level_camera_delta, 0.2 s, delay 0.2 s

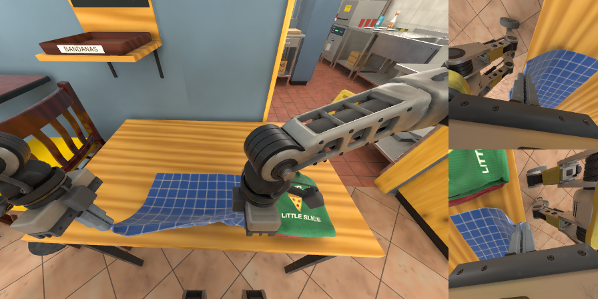R 56 354 121, -4 99 -10, 1 -10 -100, 2. L -268 353 119, 26 96 -9, 1 10 100, 2. Base. Head 0 45. Camera 522, 0 71 71, 100 0 0

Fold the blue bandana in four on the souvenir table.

R501502499499500500499 L500501499499500500502 B500500500
